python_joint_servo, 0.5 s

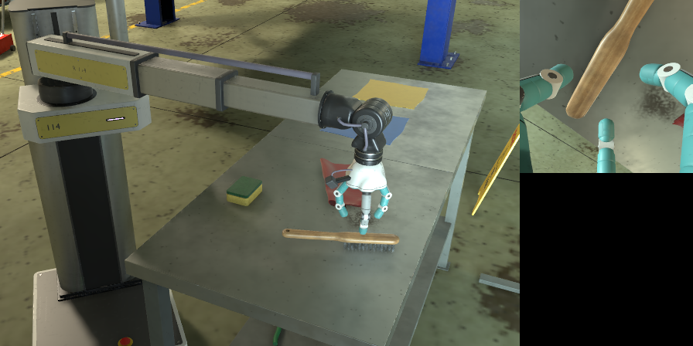R joints -43 215 221 0 -90 -113, 688 600 80, -1 0 -100, -91 40 1, 71, tips 0 -43 147, 38 22 147, -38 22 147. Torso joints 696. Camera 1637 34 792, -83 28 -48, 32 95 0
arm.servo_j([-0.753, 0.215, 0.221, 0.006, -1.574, -1.973])
arm.gripper.move(0.071)
arm.move_thumb(0.000, -0.043, 0.147)
arm.move_index(0.038, 0.022, 0.147)
arm.move_middle(-0.038, 0.022, 0.147)
torso.move(0.696)

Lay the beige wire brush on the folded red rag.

arm.servo_j([-0.753, 0.215, 0.221, 0.007, -1.574, -1.972])
torso.move(0.644)
